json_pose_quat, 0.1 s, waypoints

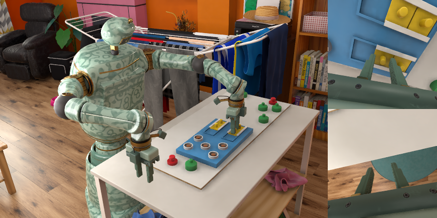R 643 -360 106, 0 0 -100, 100 -1 0, 41. L 689 182 55, -1 1 -100, -15 99 1, 33. Base. Camera 1309 -978 786, -60 67 -43, 76 65 -6
{"right": {"position": [0.643, -0.360, 0.106], "rotation": [0.000, 0.709, 0.705, 0.001], "gripper": 0.041}, "left": {"position": [0.689, 0.182, 0.055], "rotation": [0.003, 0.076, -0.997, -0.004], "gripper": 0.033}, "base": [0.000, 0.000, 0.000]}

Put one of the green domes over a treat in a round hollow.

{"right": {"rotation": [-0.001, 0.709, 0.705, -0.001]}, "left": {"position": [0.689, 0.182, 0.067], "rotation": [0.001, 0.076, -0.997, 0.000]}}
